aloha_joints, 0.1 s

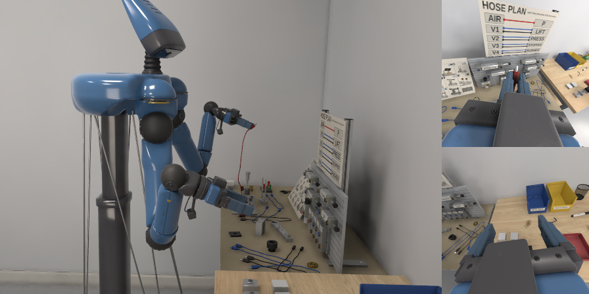R joints 72 9 139 69 -103 -33, 377 -468 402, 92 13 -37, 14 -99 0, 94. L joints 61 31 134 81 -106 -16, 434 424 526, 86 -40 -31, -42 -91 0, 14. Torso joints 725. Base. Camera 309 -1707 785, -1 99 -17, 100 1 3
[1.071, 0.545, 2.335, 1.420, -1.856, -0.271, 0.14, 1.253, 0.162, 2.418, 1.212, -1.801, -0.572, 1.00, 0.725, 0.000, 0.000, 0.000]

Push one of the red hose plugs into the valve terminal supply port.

[1.025, 0.484, 2.397, 1.406, -1.852, -0.270, 0.00, 1.252, 0.162, 2.418, 1.213, -1.801, -0.572, 1.00, 0.725, 0.000, 0.000, 0.000]
